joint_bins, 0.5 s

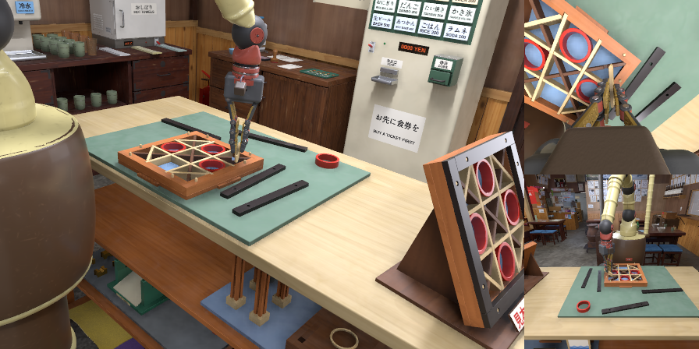R joints 20 15 43 87 1 36 -59, 536 -182 98, -2 2 -100, 61 -79 -3, 7. Torso joints 282. Base. Camera -249 -889 507, 71 56 -42, 65 -76 8

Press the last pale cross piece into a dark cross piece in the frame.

116 137 129 121 129 125 116 1 128 128 128 128
